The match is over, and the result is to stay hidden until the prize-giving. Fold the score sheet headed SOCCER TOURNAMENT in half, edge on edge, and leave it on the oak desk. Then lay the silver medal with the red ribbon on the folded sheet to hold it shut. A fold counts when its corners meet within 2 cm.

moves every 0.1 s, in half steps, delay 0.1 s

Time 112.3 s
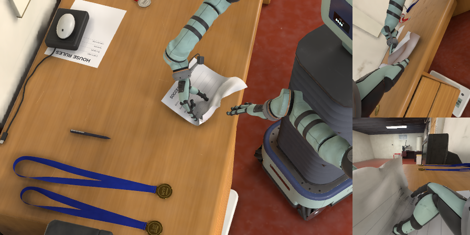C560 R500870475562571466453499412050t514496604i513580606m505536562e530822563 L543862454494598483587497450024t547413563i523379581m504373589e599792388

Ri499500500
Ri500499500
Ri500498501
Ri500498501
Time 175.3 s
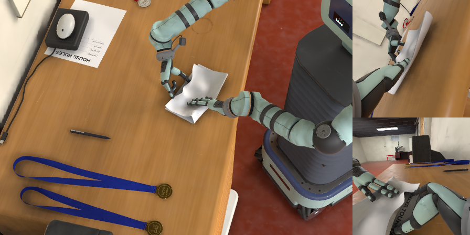C560 R484870495562567459445500417054t513495604i513587604m505537563e530821565 L509877469476596487582513444025t547413563i522379581m504371586e587808414

hold
L501492498i500499499
L501486498i500499498
R500494500 L507472498498498496500
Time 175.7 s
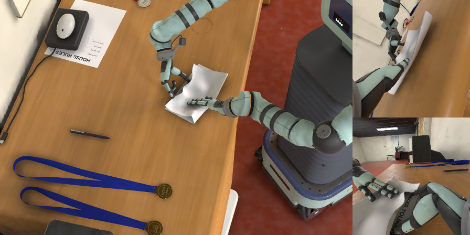C560 R484870495562567459445500417054t513495604i513587604m505537563e530821565 L509876469475596487582513444025t547413563i523379581m504371586e587808414

R497490503 L515456494495494491500e486462486
R488488508 L525444489492490488500i500499499e485450480
R477486515t499500500 L538438485490488484500
R476474519503500505500t502496500 L562448479492486485500
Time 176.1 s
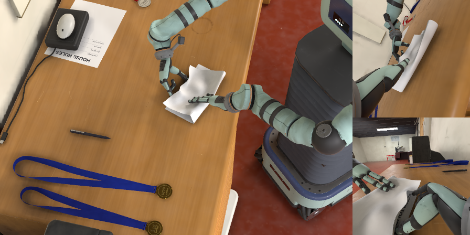C560 R483869496562567459445500417053t510496604i513587604m505537563e530820565 L512868468481597483584507447024t547413563i522380583m504371586e585801410

R483458520508500512500t503496500 L586466473494484492500i500499498
R493450518511500517500t503497500 L599478469497482495500
R500448516515500523500 L602482468497482495500
R508456512515500526500 L602484468495482493500i500499499e534496456
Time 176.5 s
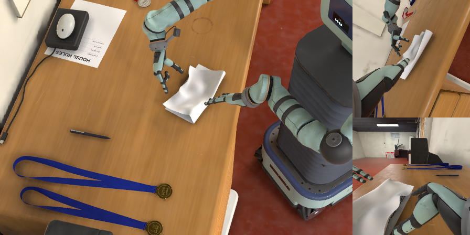C560 R478861501554576464445500417057t512492604i513587604m505537563e528814573 L532860461491597477591498459024t547413563i522380582m504371586e593797397

R519468505515500523500 L602484468495484493500e535494461
R523474501515500523500 L599484469495484496500e538498464
R526474501515500523500 L599484469495482496500i500498498
R521482500508500515500 L595486470497482495500
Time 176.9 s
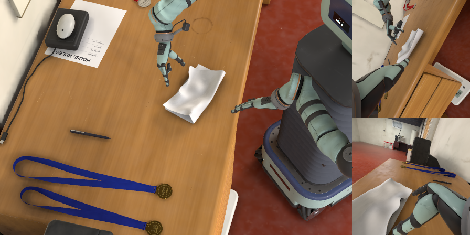C560 R481855502539588474445500417057t513492604i513587604m505537563e530809583 L553856454496596473595495470025t547413563i522379581m504371586e601797388

L586486473497486495500
L555492484497492495500
L521496494497496497500
hold
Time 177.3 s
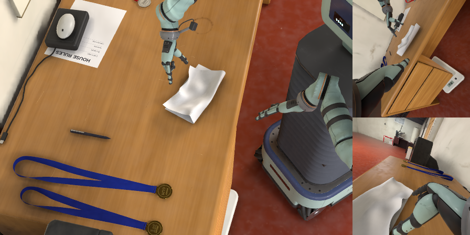C560 R482853502535591476445499417057t513492604i513587604m505537563e531808584 L568854449501596472597492478025t547413563i522379581m504371586e607798385

hold
R493510502493500489500t500501501i500498501 L474496522498506499500
R482524503485500477500 L444494545498514499500e444490539
R476532503482500472500 L427492556497518497500
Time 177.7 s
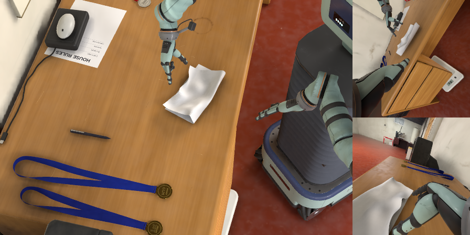C560 R482854502538589474445500417057t513492604i513587605m505537563e530809583 L565854451501596471597492477025t547413563i522379581m504371586e604798387

R477532502482500472500 L421492559497518497500
R495538496482500475500 L423490561498520499500
R513542490485500477500 L426490560497520500500
R523532485492500485500 L424492562497520500500
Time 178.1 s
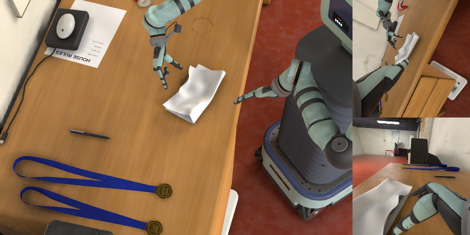C560 R478862502556574462445499417055t513493604i513585605m505537563e528816571 L548853464500595468593488464025t547413563i522379581m504371586e590795399

R528520482495500493500 L426494566498520499500
R528512485497500497500 L435504571498520499500
R524506487 L445514574498520499500
R516504490 L457522566500518500500e476508569
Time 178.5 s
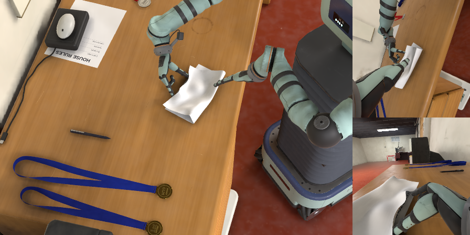C560 R484869498562567459445499416055t513493604i513585605m505537563e531821568 L531854481497594465585484450025t547413563i522379581m504371586e579795419

R512506495 L470530551500514500500
R508504496 L488536527
L505538507502504501500
L514532496
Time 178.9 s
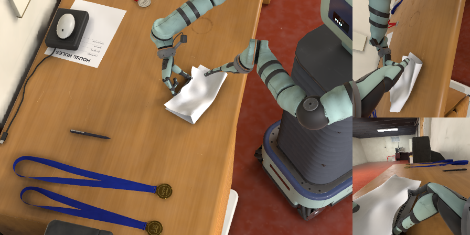C560 R485870497562567459445499417055t514493604i513585605m505537563e532821568 L525860490496593465581483444025t547413563i522379581m504371586e577797427

L515524492
Rt498500500 L519520490502500504500
L519520490503502505500
Ri500501500 L517524489508504506500
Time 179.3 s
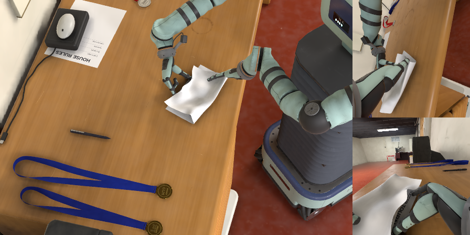C560 R485870497562567459445499416056t514493604i513585605m505537563e532821568 L528867489494594466580484443025t547413563i522379581m504371586e579801425

L515526489514504509500
Rt497500500i499500500 L508526491521506512500
Ri499500500 L504524493527508515500
Rt497501500 L500522494530508517500
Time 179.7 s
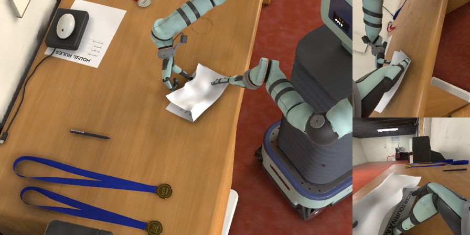C560 R485870497562567459445499416056t514493604i513586605m505537563e532821568 L530873487486596476579496439025t547413563i522379581m504371586e584807419

L497522497530506517500
L497522500530506514500
L499520502527506512500
L500514500519504511500
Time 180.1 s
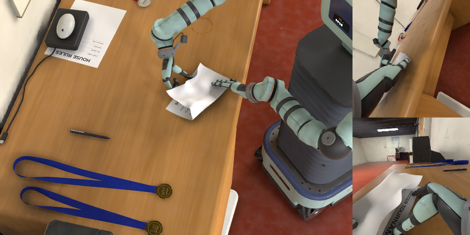C560 R485870497562567459445499416056t513493604i513586605m505537563e532821568 L529878487475597499575519436025t547413563i522379581m504371586e593816413

L500508500512502507500
L502502501506500502500
Rt497502500 L503500500
Lm499500500
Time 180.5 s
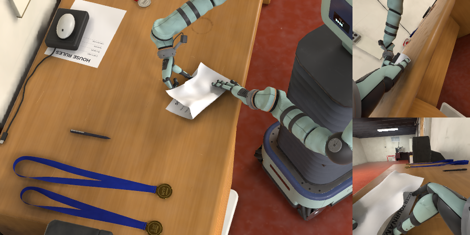C560 R485870497562567459445499416056t513493604i513586605m505537563e532821568 L529881488470595509573529438025t547413563i522379581m504371586e598821412

hold
hold
Li501500499
Rt496502501 Li501500499
L498496499i501500498m500501500
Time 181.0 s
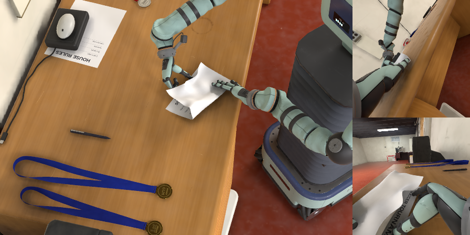C560 R485870497562567459445499416056t513492604i513586605m505537563e532821568 L529881488470595509573529438026t547413563i522379581m503371585e598821412

L497498500i501499498
Rt496502500 Li501499497
Li500499497
Ri501500500 L503498500i500499497m500500501
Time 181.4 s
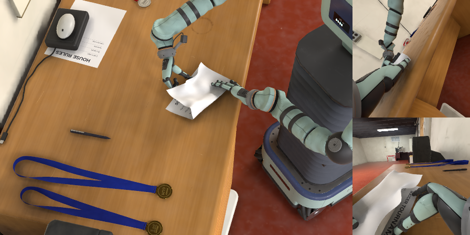C560 R485870497562567459445499416056t513493604i512586605m505537563e532821568 L528881488470595509572529438025t547413563i523379581m503372585e598821412

Li501499496
Li501498494
Li500499496
Ri499500500 Li499501502
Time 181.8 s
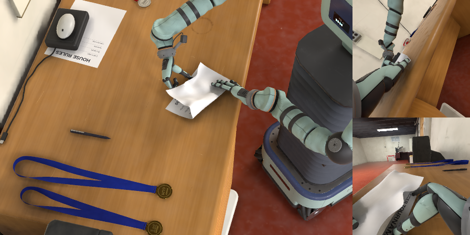C560 R485870497562567459445500416056t513493604i513585605m505537563e532821568 L528881488470595509573529438025t547413563i523379579m503371585e598821412

hold
Rt496503500
hold
hold
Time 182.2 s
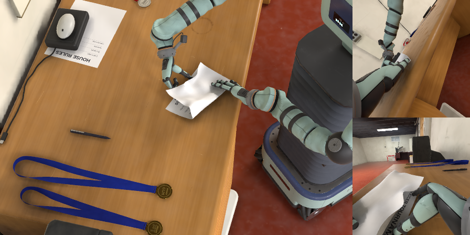C560 R485870497562567459445500416056t513493604i513586605m505537563e532821568 L528881488470595509573529438025t547413563i522379580m503371586e598821412

hold
Rt496504501 Li500500501m501500500
hold
hold
hold
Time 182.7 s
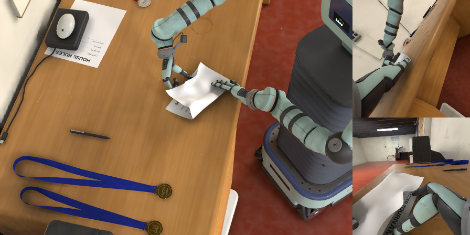C560 R485870497562567459445500416056t513493604i512586605m505537563e532821568 L528881488470595509573529438025t547413563i522379581m504371585e598821412

Li500501501
Lm500501500
Rt496504500
hold
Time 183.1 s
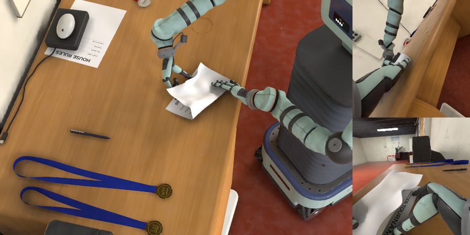C560 R485870497562567459445500416056t513493604i512586605m505537563e532821568 L528881488470595509573529438025t547413563i522379581m504371585e598821412

Lm500500501
Rt497505500 Li501501500m500501502
Rt497506501 Lm500501501
Rt497508501 Lm500501501
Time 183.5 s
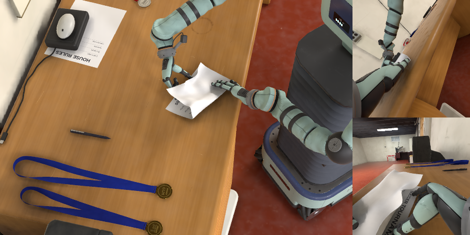C560 R485870497562567459445500416055t513494604i512586605m505537563e531821568 L528881488470595509573529438025t547413563i523380581m504371586e598821412

Rt497506501
Li500501501
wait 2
R503496500500500500500 Li500501502
Rt496504500
Lm500500501
Rt497503500
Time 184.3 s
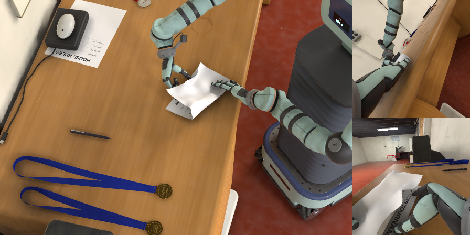C560 R486870497562567459445500416052t512497604i512586605m505537563e531821568 L528881488470595509573529438025t547413563i523380581m504371586e598821412

R503496500500500500500
Rt498504501 Li499501501
hold
Rt499502500 Lm500501500
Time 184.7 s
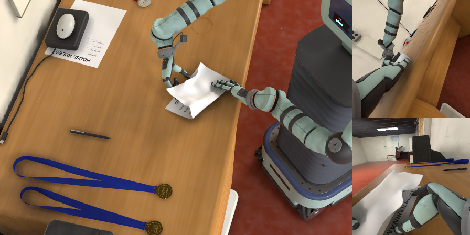C560 R486869497563567459445501416051t512498605i512586605m505537563e531821568 L528881488470595509572529438025t547413563i523380581m504371586e598821412

hold
Rt499498499i500501500 L501496498m500500499
Rt500498499 L501490498m500501499
L504480498500500497500i500499500m500501499
